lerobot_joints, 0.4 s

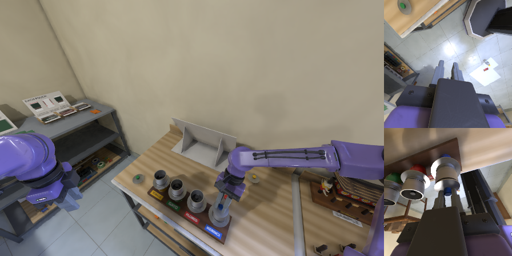R joints 133 55 37 125 -32 -71 111, 352 -168 175, -27 32 -91, -74 -68 -2, 18. L joints 153 72 43 125 -31 -114 1, 391 298 303, 0 0 -100, -99 -14 0, 21. Torso joints 761. Base. Camera 136 -16 714, 80 -14 -58, -18 -98 0
{"right_j1.pos": 132.7, "right_j2.pos": 55.3, "right_j3.pos": 37.4, "right_j4.pos": 125.4, "right_j5.pos": -31.7, "right_j6.pos": -71.2, "right_j7.pos": 111.0, "right_grip.pos": 20, "left_j1.pos": 153.4, "left_j2.pos": 72.4, "left_j3.pos": 43.1, "left_j4.pos": 124.7, "left_j5.pos": -31.1, "left_j6.pos": -113.9, "left_j7.pos": 1.3, "left_grip.pos": 23, "t1.pos": 761.0, "forward.pos": 0.0, "left.pos": 0.0, "turn_left.pos": 0.0}

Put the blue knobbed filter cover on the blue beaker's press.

{"right_j1.pos": 133.0, "right_j2.pos": 55.4, "right_j3.pos": 37.2, "right_j4.pos": 125.8, "right_j5.pos": -32.3, "right_j6.pos": -70.9, "right_j7.pos": 111.2, "right_grip.pos": 34, "left_j1.pos": 153.4, "left_j2.pos": 72.4, "left_j3.pos": 43.0, "left_j4.pos": 124.7, "left_j5.pos": -31.1, "left_j6.pos": -113.9, "left_j7.pos": 1.3, "left_grip.pos": 23, "t1.pos": 760.9, "forward.pos": 0.0, "left.pos": 0.0, "turn_left.pos": 0.0}
